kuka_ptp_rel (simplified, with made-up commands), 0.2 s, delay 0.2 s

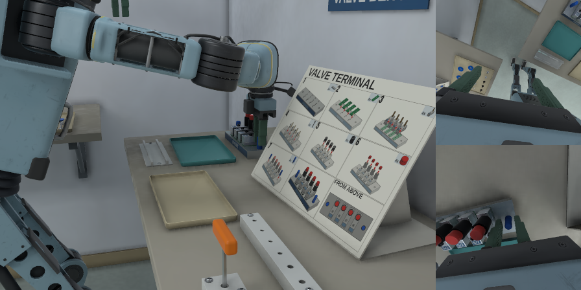R joints 97 28 -84 75 -102 86 -122, 579 -179 50, 0 0 -100, -20 -98 0, 26. L joints 9 127 45 121 -45 92 -129, 330 279 391, 0 0 -100, 0 -100 0, 110. Torso joints 445. Base. Camera -52 -1196 381, 42 86 -28, 90 -44 -1

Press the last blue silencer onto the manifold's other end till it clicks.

R: PTP_REL {A1 4.02, A2 0.86, A3 2.06, A4 2.62, A5 3.17, A6 4.96, A7 1.60}
R: GRIP(40.8)
L: PTP_REL {A1 -0.07, A2 0.07, A3 0.00, A4 -0.07, A5 -0.01, A6 -0.03, A7 -0.03}
